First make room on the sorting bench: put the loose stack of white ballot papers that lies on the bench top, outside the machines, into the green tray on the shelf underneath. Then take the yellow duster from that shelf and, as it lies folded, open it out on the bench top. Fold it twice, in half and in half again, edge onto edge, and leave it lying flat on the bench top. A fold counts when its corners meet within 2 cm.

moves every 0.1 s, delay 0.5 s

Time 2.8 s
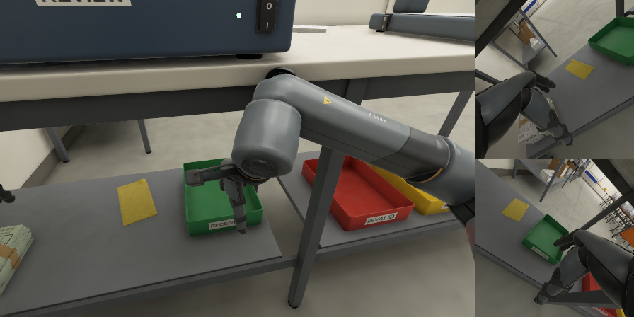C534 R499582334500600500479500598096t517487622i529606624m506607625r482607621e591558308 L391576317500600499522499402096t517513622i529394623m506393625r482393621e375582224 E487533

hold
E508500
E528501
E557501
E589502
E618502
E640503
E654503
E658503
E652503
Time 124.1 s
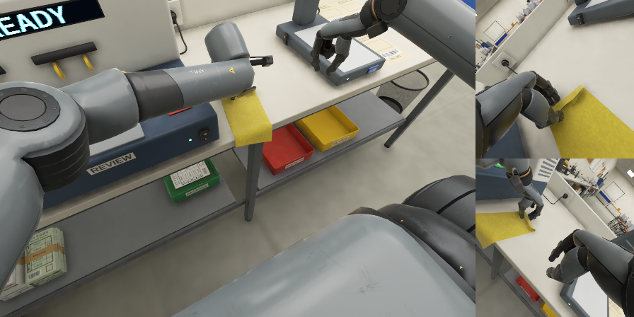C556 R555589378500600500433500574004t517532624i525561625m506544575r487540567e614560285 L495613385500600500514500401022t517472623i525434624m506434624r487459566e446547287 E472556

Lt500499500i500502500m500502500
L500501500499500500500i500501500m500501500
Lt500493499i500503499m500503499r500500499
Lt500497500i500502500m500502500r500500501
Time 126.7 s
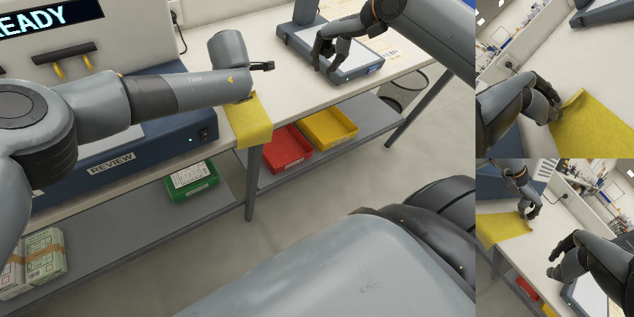C556 R555589378500600500433500574004t517532624i525561625m506544575r487540567e614560285 L495613385499600504514504401014t517468624i525438625m506438625r487460566e444547287 E472556

L499500500t500503500i500498500m500497500
L499495500t500506500i500495500m500495500
L500489500
L500485499t500502500e496489500
L498484498500501500500t500498500e496487500
L494483498499503500500
L492483496498505500500
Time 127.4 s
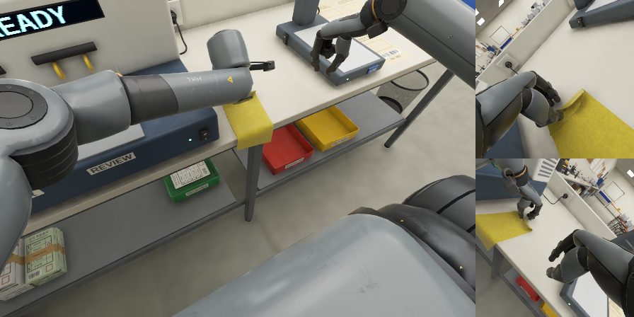C556 R555589378500600500433500574004t517532624i525561625m506544575r487540567e614560285 L495613385499600504514504401018t517471624i525437625m506437625r487459567e444547287 E472556

L489482495497505500500
L489484495497505500500
L493490497
hold
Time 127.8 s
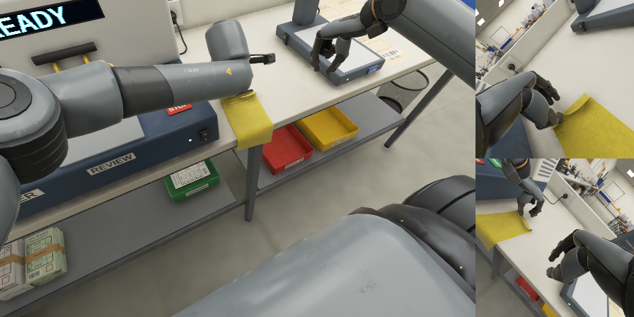C556 R555589378500600500433500574004t517532624i525561625m506544575r487540567e614560285 L495608385499600504513505401026t516475624i525433625m506433625r487459567e442543287 E472556

L500499500
hold
L500501500
L501510498500496499500
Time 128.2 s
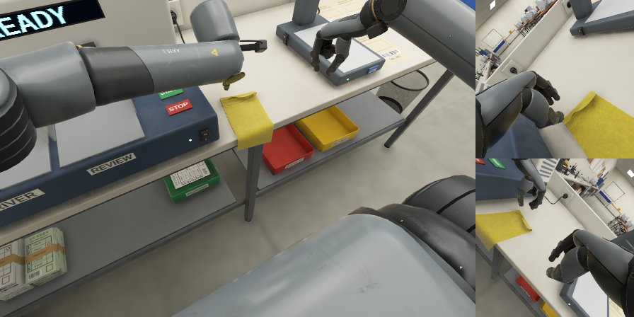C556 R555589378500600500433500574004t517532624i525561625m506544575r487540567e614560285 L491601383500600501506501400024t516474624i525433625m506433625r487459567e436538286 E472556

L502519496500492500500
L503522496501491500500
L502520497501492500500
L501516497e505504501
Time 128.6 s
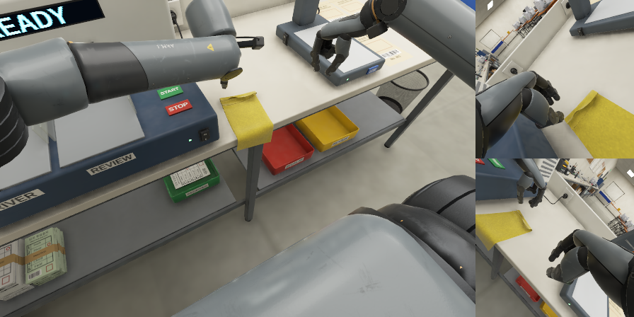C556 R555589378500600500433500574004t517532624i525561625m506544575r487540567e614560285 L490600382500600500505500400024t516474624i525433625m506433625r487459567e435538286 E472556

L500512499e504504501
L501510500500500500500e502504500
L500509500e501504500
L500505499
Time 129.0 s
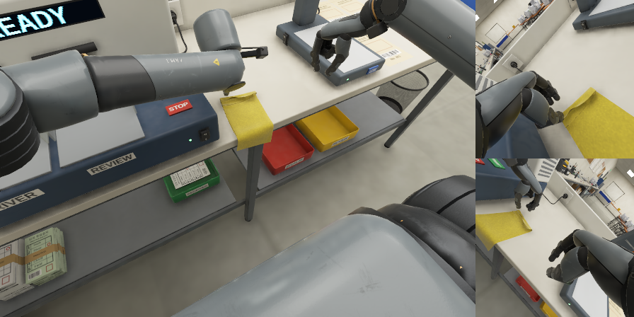C556 R555589378500600500433500574004t517532624i525561625m506544575r487540567e614560285 L491606381500600501514501401024t516474624i525433625m506433625r487459567e437541286 E472556

L500502499
hold
hold
L500500500t500495500i499507500m500506500
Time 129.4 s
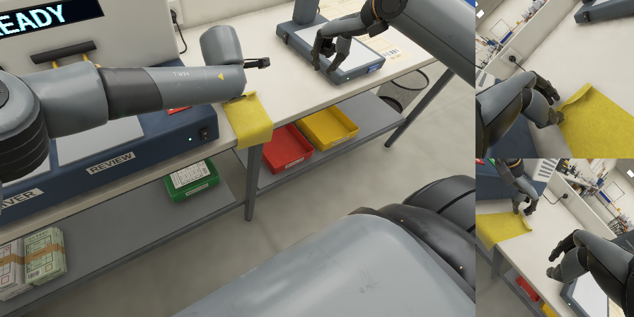C556 R555588378500600500433500574004t517532624i525561625m506544575r487540567e614560285 L491612381500600501518501402024t516474624i525433625m506433625r487459567e439543287 E472556

hold
Lt500495500i499507500m500506500
Lt500495500i499507499m500506499
Lt500495500i499507500m500506500
Lt500495500i499507500m500506500
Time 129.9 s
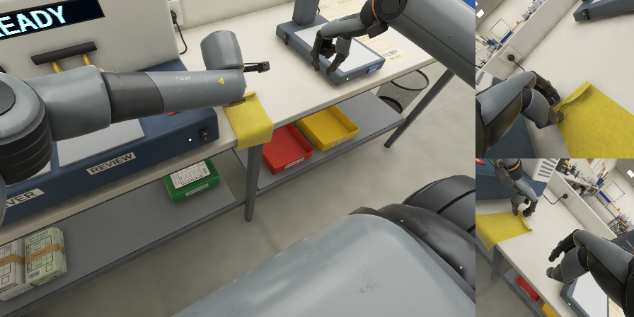C556 R555589378500600500433500574004t517532624i525561625m506544575r487540567e614560285 L491613381500600501518501402024t516473624i525433625m506433625r487459567e439543287 E472556

Lt500495500i499506500m500505500
Lt500494500i499507499m500506500
L500500500t500493499m500506499
Lt501492499m500507499
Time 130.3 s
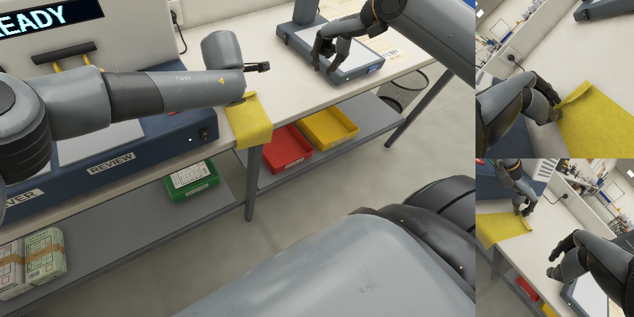C556 R555589378500600500433500574004t517532624i525561625m506544575r487540567e614560285 L491613381500600501518501402009t516467624i524442625m506441625r487459567e439543287 E472556

Lt501492498i500505499m500504498
Lt502484495i499509497m500506496r500500497
Lt503477491i499514495m500510494
Lt503476491r500500497
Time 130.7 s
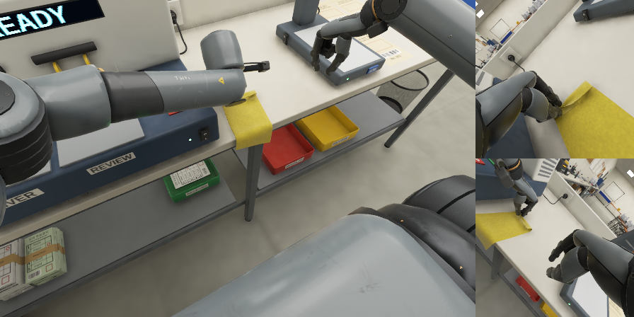C556 R555589378500600500433500574004t517532624i525561625m506544575r487540567e614560285 L491613381500600501518501402000t516464625i524449625m506447626r487459567e439543287 E472556

Li499514494r500500497
Lr500500497
Lr500500497
Lr500500497
